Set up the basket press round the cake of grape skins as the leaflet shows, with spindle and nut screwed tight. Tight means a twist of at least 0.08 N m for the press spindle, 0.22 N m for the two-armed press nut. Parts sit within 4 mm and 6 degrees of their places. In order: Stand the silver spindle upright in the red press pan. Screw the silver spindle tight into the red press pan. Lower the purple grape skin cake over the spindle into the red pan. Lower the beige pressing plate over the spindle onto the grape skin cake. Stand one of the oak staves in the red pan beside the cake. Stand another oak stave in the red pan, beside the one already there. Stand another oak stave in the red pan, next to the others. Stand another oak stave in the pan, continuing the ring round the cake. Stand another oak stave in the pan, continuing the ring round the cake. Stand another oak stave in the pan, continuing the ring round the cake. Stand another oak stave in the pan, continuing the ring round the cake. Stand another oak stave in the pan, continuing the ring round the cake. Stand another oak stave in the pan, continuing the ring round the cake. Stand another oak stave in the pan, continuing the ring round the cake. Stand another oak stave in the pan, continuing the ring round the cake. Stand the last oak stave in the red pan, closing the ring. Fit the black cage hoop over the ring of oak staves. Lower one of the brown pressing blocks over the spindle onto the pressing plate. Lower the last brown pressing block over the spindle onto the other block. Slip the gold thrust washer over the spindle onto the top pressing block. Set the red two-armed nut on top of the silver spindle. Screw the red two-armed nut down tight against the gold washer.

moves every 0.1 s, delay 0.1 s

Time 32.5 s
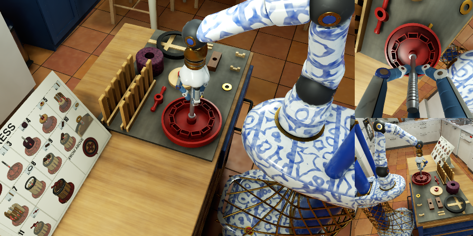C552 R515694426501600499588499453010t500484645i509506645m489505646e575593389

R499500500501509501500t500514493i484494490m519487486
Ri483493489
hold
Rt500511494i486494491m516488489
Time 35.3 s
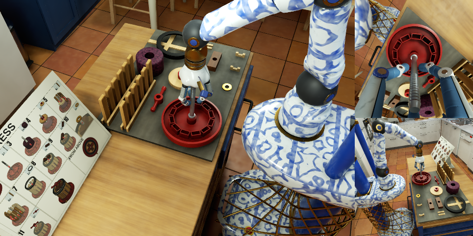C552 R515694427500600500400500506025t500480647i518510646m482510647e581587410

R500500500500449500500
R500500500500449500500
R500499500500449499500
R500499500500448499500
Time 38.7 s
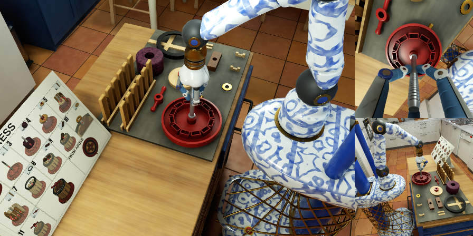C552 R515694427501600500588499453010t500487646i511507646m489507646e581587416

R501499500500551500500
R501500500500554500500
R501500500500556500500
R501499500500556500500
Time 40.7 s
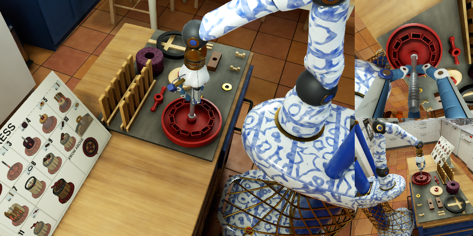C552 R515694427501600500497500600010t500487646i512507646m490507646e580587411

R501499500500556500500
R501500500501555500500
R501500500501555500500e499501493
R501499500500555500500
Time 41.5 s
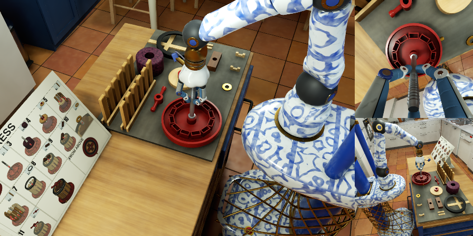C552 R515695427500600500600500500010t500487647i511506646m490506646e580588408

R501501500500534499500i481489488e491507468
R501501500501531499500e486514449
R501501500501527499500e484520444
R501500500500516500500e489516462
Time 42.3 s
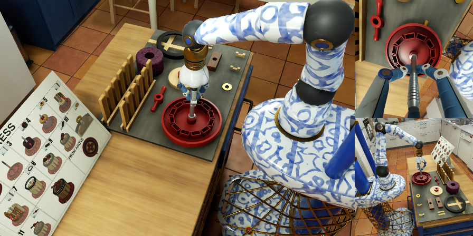C552 R515694426500600500586500450010t500487647i511506646m489506646e574595386

R501500500500496500500t500501500i499500500m501500500e498502496
R501501500500490499500t500499500i501500500m499500500e497504493
R501501500500483499500t500499500i502501500m499501500e497504493
R501501500500474500500t500498499m499501499e500500499
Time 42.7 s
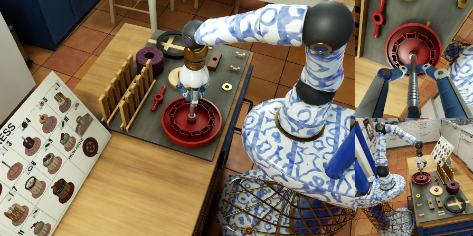C552 R515694426501600500593499463014t500484647i512507646m487506646e573596384

R500500500500465500500t500498499i502501499m498502499
R500499501500456500500t500496499i504503500m496503500
R500499500499450500500t500496500i504503501e510487530
R500499500499447500500t500498500m497502501
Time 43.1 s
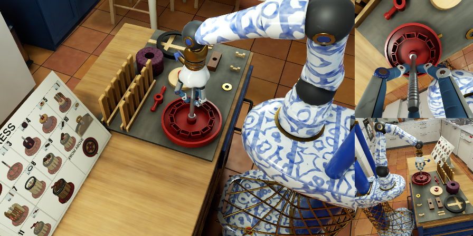C552 R515695426501600500597499525022t500480646i516509646m484509646e576592392

R500499501500446501500
R499499500500446501500i501500500
R500499500500447500500
R500500500499447500500
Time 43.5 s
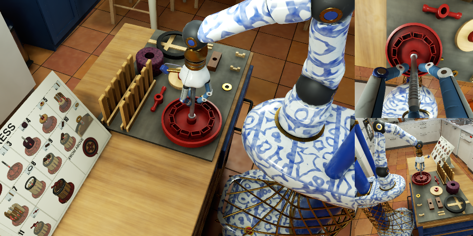C552 R515694427501600501547499588024t500480646i517510647m483510646e579589402

R500500500499447500500
R500500500500447500500
R500499500500446500500
R500499500499447500500
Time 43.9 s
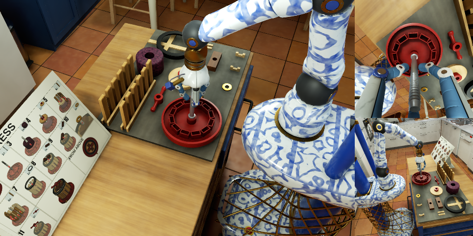C552 R515694426501600500469500595024t500480646i517510647m483510647e580588406

R500500500499446500500
R500500500500446500500
R500500500500446500500
R500500500500447500500
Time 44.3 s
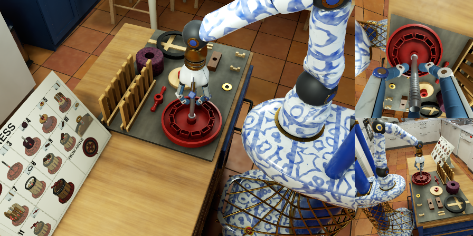C552 R515694426501600500409501542024t500480646i517510647m483510647e580587409

R500500500500447500500
R500500500500447500500
R500499500500446500500e499500500
R500499501500446500500
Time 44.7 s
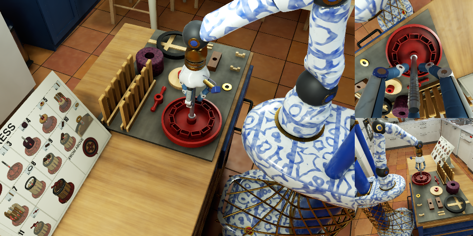C552 R515694426500600500407501463024t500480646i517510647m483510647e581587411

R500500500500446500500
R500500500500446500500
R500500500500447500500
R500500500500447500500
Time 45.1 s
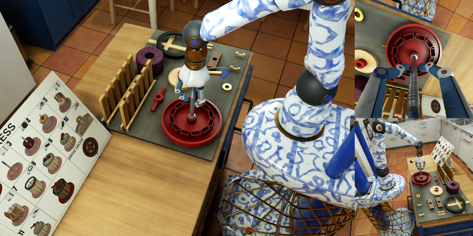C552 R515694426500600500463500407024t500480646i517510647m483510647e581587412

R500500500500446500500
R500499500500446500500
R500499500500447500500
R500500500500446500500
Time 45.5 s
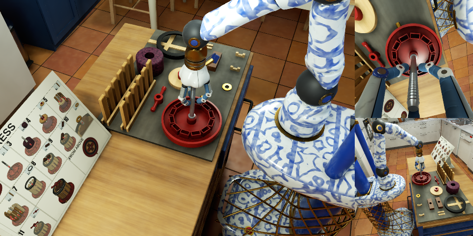C552 R515694426501600500542500409024t500480646i517510647m483510647e581587413

R500500500500447500500
R500500500500453500500
R501500500500462500500
R500500500500478500500
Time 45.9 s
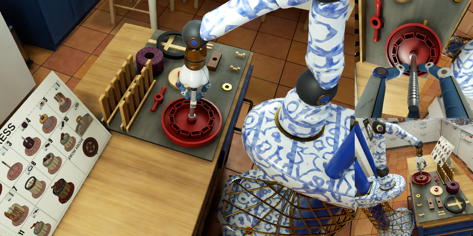C552 R515694426501600500591499459024t500480646i517510647m483510647e581587414

R500500500
hold
hold
Rt500502500i497499500m502499500
Rt500505500i496498500m504498500
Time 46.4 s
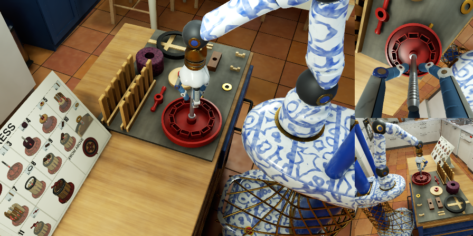C552 R515695426501600500594499465024t500480646i517510647m483510647e581587414

Ri496498500
Rt500505500i495497500m504498500
Rt500505500i495497500m504498500
Rt500499500i495497500m504498500
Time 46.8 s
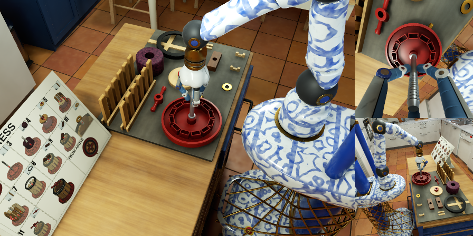C552 R515695426501600500594499465014t500485647i512507647m487507647e581587414

R500500500500503500500i500500499m502499500
R500500500500517500500t500511495i488493492m512493493
R500500500500533500500t500521490i477487483m523487484
R500500500500546500500t500524486i471484478m527484478
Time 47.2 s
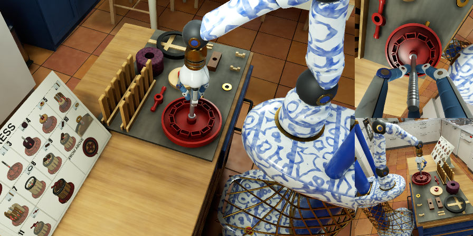C552 R515695426501600500581499442010t500486646i511506646m490507646e581587414

R501499500500554500500t500525485i470483476m529482476e500500494
R501499500500557500500t500524485
R501499500500557500500
R501499500500557500500
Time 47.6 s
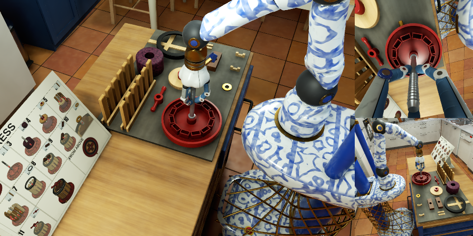C552 R515695426500600500511500401009t500487646i510506646m490507646e581587412

R501499500500558499500
R501499500500558499500
R501499500500558500500
R501499500500558500500
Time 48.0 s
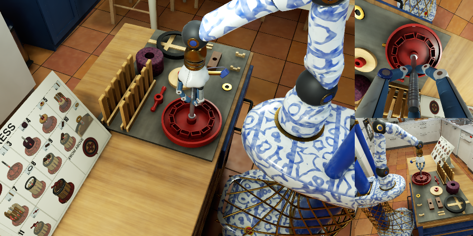C552 R514695426501600500431500428009t500487646i510506646m490507646e580587411

R501499500500558500500
R501499500500557500500e500501494
R502499500500557500500
R501499500500558500500i470484476
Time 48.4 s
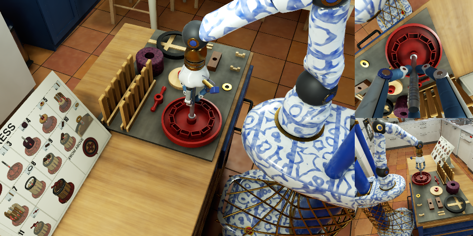C552 R514695427500600500400500507009t500487646i511506646m490507646e580587409

R501499500500558500500
R501499499500557500500
R501499499500557500500
R501499500500558500500e499501491
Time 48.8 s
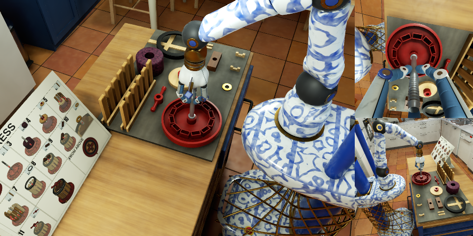C552 R514695427501600500441500581009t500487646i510506646m490507646e580588408

R501499500500558500500
R501499499500558500500
R501499499500558500500
R501499499500558500500e498503487
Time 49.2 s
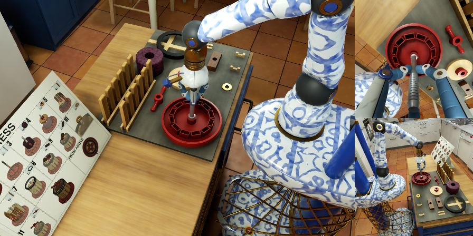C552 R514695427501600500525500597009t500487646i511506646m490507646e579588403

R501499499500558500500
R501500499500558500500i470485477m528481476
R501500499500558500500
R501500499501557499500e493508475
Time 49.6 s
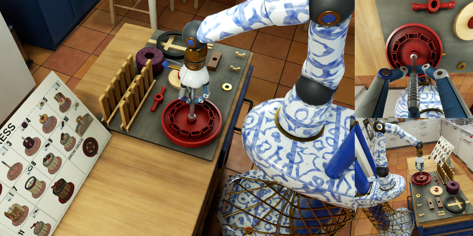C552 R515695427500600500590500543009t500487646i511506646m490507646e577590396

R501500500500557499500
R501500500500550500500
R501500500501541500500e489517466
R501500500501524499500t500521487i471488479m525483479
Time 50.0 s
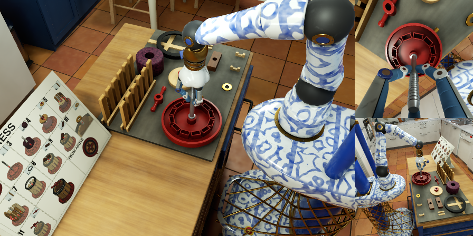C552 R514695426500600500595500469009t500487646i511505646m491508646e573596384

R501500500500508499500t500524485i468487476m527481476
Rm525480477e498503497
R501500500500500500500i467488476
hold
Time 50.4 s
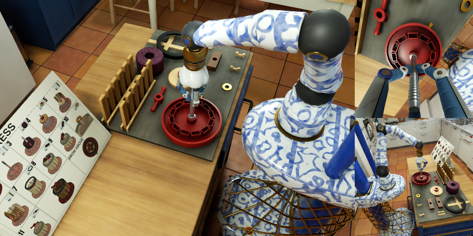C552 R514695426501600500593499462009t500487646i512505646m492508646e572598381

R502500501500502500500
R502500501500511500500e493510485
R502501501500522499500e485523470
R502501501500531499500e478537460
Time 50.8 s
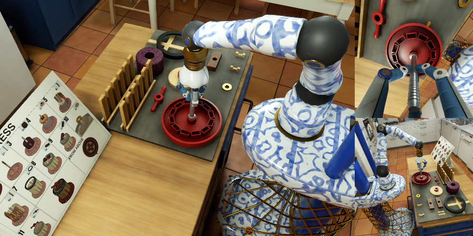C552 R514695426500600500585500447009t500487646i512504646m492508646e569602374

R502501501500536499500i466490476m524479477e472551455
R503501501500532499500e464569455
R503501502500526499500i465492476m522475478e455591462
R502501502500517499500e463579478
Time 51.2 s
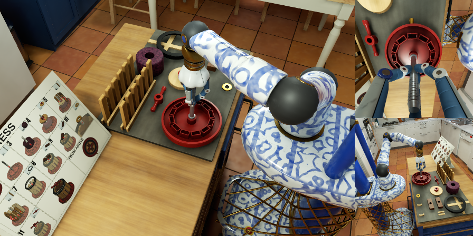C552 R515694426501600500552500415008t500487646i510502645m493511645e555631356

R501501501t501524485i467495477m521473478
R501501501499502500500t501524485i467496478m520472478
hold
R500501500t501523486i469496479
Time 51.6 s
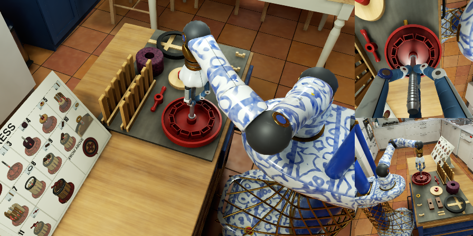C552 R515695426500600500547500412008t500488646i509502645m493511645e551640354

Rt500511494i485496492m512486491
R500500500t500499500i500500501m501500500
Ri501501500m499500500e498504500
R500499501t500499500i501502500m499500500
R500493501t500499499i501502499m498500499
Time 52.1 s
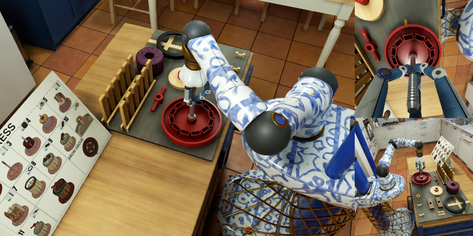C552 R515694426500600500547500412012t500485646i512502646m492513646e550641354

R500484500t500497499i502502499m497501499e499498501
R500471500t500491500i509508500m489502500e498497503
R500459501t500485501i513511501m483503501e496493507
R499452504500495500500t500482501i516513501m481505501e497485511
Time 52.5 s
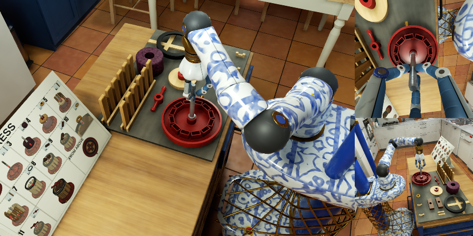C552 R515682426500600500547500412029t500476646i519509646m482515646e549639356

R496452507500488500500t500482501i517512501m482506501
R492466516501476501500t500482500i517511500m484508500
R488486525503461503500t500482500i517510500m484508500
R485499530504452504500t500482500i517510500m483509500
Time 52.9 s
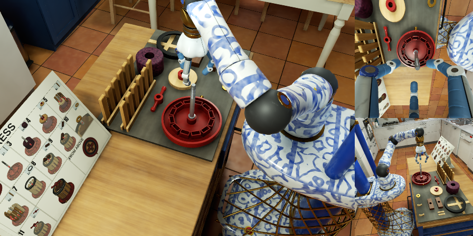C552 R511668433498600502575503434074t500453647i538522646m462523647e550628363

R484502531505449503500t500482500i517510500m483509500
R484502531506449503500t500483500i516509500m483509500e500477522
R484502532507450503500t500484500i516509500m484509500e500480522
R484503531508450503500t500481500i516509500m484509500e501480524
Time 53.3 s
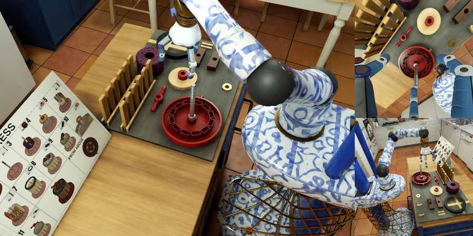C552 R504669447492599506600508504120t500431647i558534647m441534647e549617373

R483502532509449502500t500489500i513507499m488507499
R484502532510449501500t500494500i507504500
R484502531511450501500t500496499
R484502531512450501500t500498499m499501500e501486527
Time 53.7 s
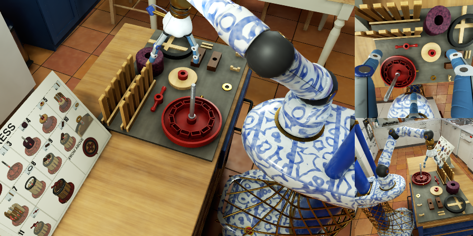C552 R497670461485598510569503573142t500419647i571541647m430540646e550609386

R484502531512450500500
R484502531513451499500t500501500
R483502532514451499500
R483507532515451498500e497495528
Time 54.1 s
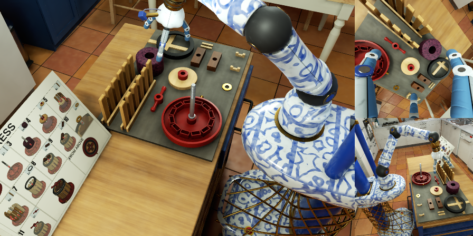C552 R490671474478597514501486599142t500418646i571541647m429541646e550604399

R483515532516452498500e494499526
R485528530515457498500e492503525
R487540527513464498500e489508524
R488546521511472498500e487511521
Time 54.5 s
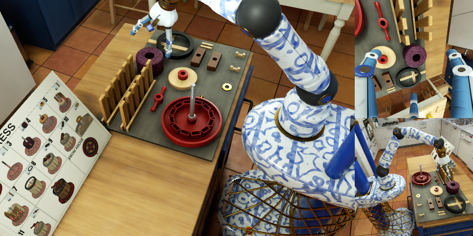C552 R483683488472594518442469575142t500418646i571541647m429541646e545606411

R490547517509477499500e486513519
R493541514507482499500
R496531510505488500500
R498518505503493500500
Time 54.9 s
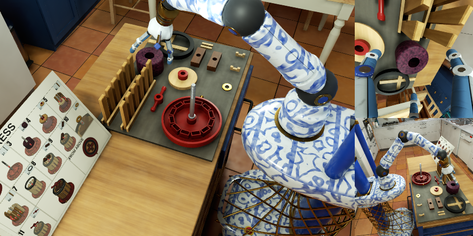C552 R479700494469593519423463552142t500418646i571541647m429541646e540611418

R499507501
R500502500
hold
hold
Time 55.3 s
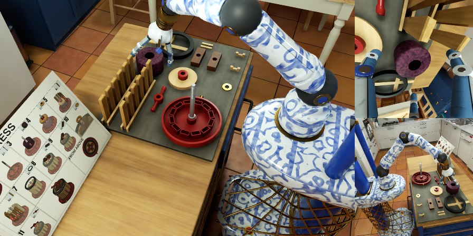C552 R479702494469593520422463550142t500418646i571541647m429541646e539612419

Rt500501500
Rt500502500
Rt500504501
Rt500504501
Rt500505501
hold
Rt500504500
Rt500504500
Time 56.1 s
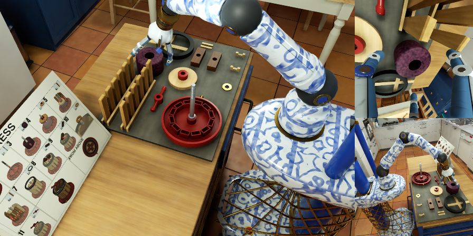C552 R479702494469593520422463550142t500427648i571541647m429541646e539612419

Rt500504500
Rt500505500
Rt500505500
Rt500505500
Rt500505500
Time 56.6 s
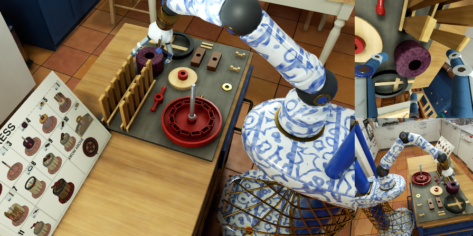C552 R479702494469593520422463550138t500433648i571541647m429541646e539612419

R500501500t500505500
R500507502t500505500
R501514503501501500500t500505499
R501521504t500504499
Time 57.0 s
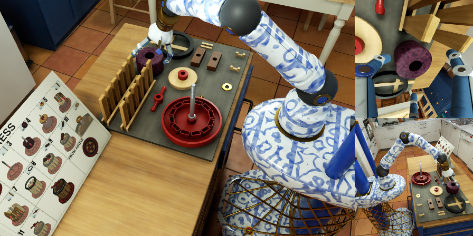C552 R479705495469593520422463551134t500440648i571541647m429541646e538613420

R501525503t500504499
R501523502t500505499
R500517500t500506499
R500509499t500505499
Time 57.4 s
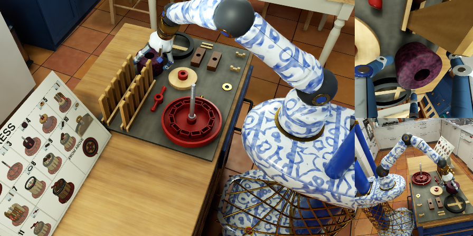C552 R479715496469593521422463551130t500446646i571541647m429541646e536616422

hold
hold
hold
Rt500499500
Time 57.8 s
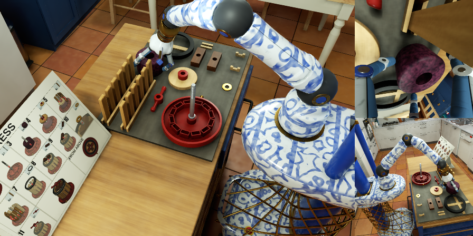C552 R479715496469593521422462551127t500449646i571541647m429541646e536617422

hold
Rt500490501i496498500m505497500
hold
Rt500492501
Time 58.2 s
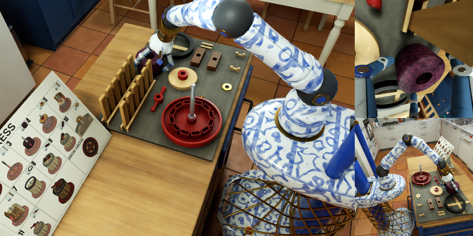C552 R479715496469593521422462551127t500441646i568539647m433539647e536617422

Rt500496500i497498499m504498500
Rt500497500i497498500m504498500
Rt500492500i497498500m504498500
Rt500493500i496498500m504498500
Rm504498500
